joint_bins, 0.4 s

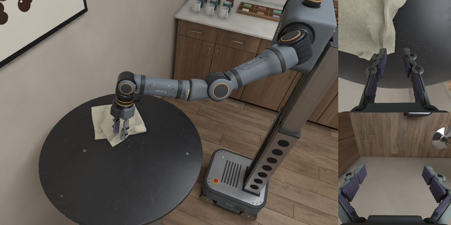R joints 4 143 113 142 -76 14, 402 -337 1417, 0 0 -100, 0 100 0, 106. L joints 53 34 41 10 -88 42, 595 586 1141, 9 23 -97, -93 37 0, 33. Torso joints 942. Camera 223 1088 1908, 22 -65 -73, -93 -38 5

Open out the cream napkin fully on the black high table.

129 127 128 127 128 128 255 140 121 92 111 163 125 91 128
